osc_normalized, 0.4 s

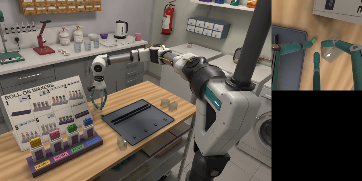R 460 -565 65, 0 -1 -100, 28 -96 0, 22, tips 0 -17 199, 15 9 200, -15 9 199. Base. Camera 395 517 811, -13 -86 -49, -99 11 6

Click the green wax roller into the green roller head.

[-0.001, 0.001, -0.018, 0.000, 0.000, 0.000, 0.75, 0.000, 0.000, 0.000, 0.000, 0.000, 0.000, 0.000, 0.000, 0.000, 0.000, 0.000, 0.000]
